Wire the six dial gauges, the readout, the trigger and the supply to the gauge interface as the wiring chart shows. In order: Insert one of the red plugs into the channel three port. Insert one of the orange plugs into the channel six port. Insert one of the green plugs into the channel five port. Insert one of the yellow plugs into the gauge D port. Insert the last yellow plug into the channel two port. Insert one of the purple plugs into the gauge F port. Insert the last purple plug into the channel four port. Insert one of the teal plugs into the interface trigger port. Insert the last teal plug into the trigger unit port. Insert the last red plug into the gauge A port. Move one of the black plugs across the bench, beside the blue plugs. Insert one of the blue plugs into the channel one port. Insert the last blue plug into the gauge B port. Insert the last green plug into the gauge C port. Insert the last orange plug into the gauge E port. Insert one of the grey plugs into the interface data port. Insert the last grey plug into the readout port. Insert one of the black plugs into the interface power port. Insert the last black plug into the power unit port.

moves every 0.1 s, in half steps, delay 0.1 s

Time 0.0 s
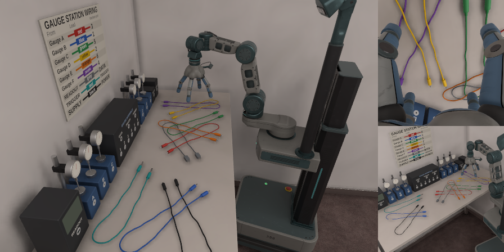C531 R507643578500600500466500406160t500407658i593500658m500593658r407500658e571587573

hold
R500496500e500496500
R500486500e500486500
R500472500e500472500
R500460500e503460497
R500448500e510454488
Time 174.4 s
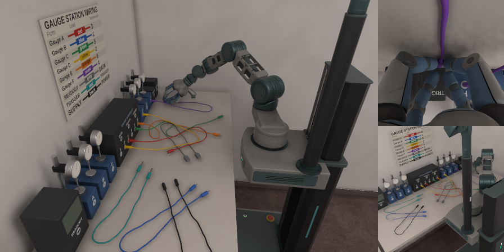C531 R465669610425567500453448429017t500480656i518500657m500517657r483500656e554585572

Ri486500492
Rt500509496i485500493r508500496
Ri486500493
hold
hold
R498502499t500513494i480500489m500487493r512500493
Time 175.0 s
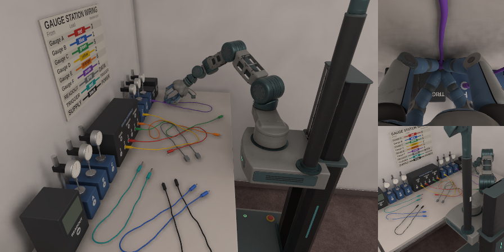C531 R465670610426567500453448429008t500482655i517500656m500510652r490500652e554585572

R498500499t500514493i478500487m500486492r514500492
R500490497
R500476497t500514493m500486491r514500491
R499454489t500509496i485500492m500493496r507500496
R499438476t500505498i492500496m500500499r500500499
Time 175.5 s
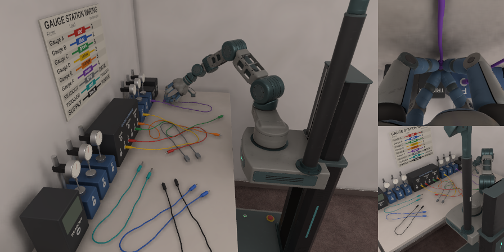C531 R465665609426567500452447429007t500483655i517500656m500509652r490500652e555582570

R497420456r500500499
R496412439500502497500r501500500
R493416421t500506497i490500495m500497499r503500499e524436434
R488428407t500508496i487500493m500494497r506500497
R489450395498500499500t500507497i489500494m500496498r504500498
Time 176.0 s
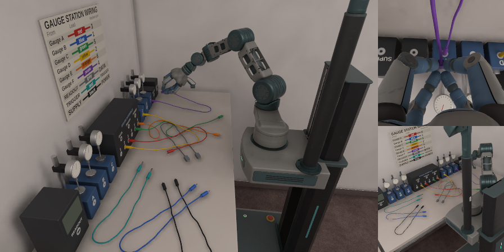C531 R464644592426568501451448430009t500482656i517500656m500511653r489500653e561565555

R486474382498502499500i490500495m500497499r503500499
R482490374500502497500t500508496i487500493m500495497r505500497
R487496372t500505498i491500496m500498499r502500499
R487500372
R485500371500502497500
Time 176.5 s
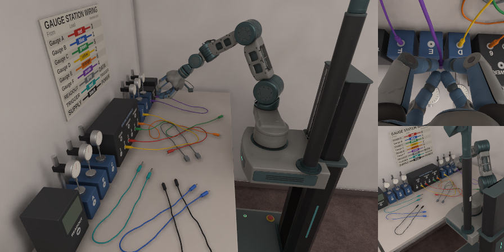C531 R461640562427568502450448431009t500482656i517500656m500511653r489500653e563556539

R482500371
R483500369500502497500t500507497i490500495m500497498r503500498
R484506372t500506497i491500495m500498499r502500499
R483512377500502497500e476500457
R478532386e461508460
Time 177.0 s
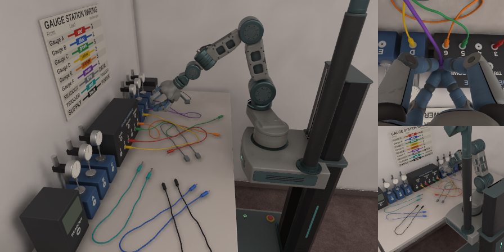C531 R456641525428570503447449432009t500482656i518500656m500511653r489500653e560552522

R475550396i491500496
R470564410500502500500
R466568428
R463556454t500506497i489500495m500497498r503500498
R465540476t500508496i486500493m500494497r506500497
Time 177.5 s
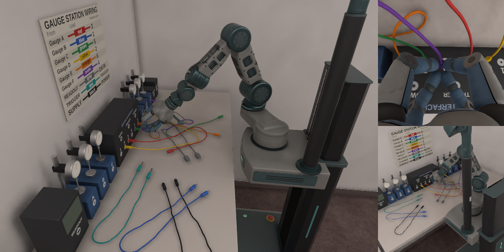C531 R449655504429570504446449433009t500482656i518500656m500511653r489500653e545556513

R472522493500500500500t500510495i484500491m500492495r508500495
R484510500t500511494i482500490m500489494r510500494
R492502501t500510496i484500492m500492496r508500496
Rt500505498i492500496m500499500r501500500
R500500500
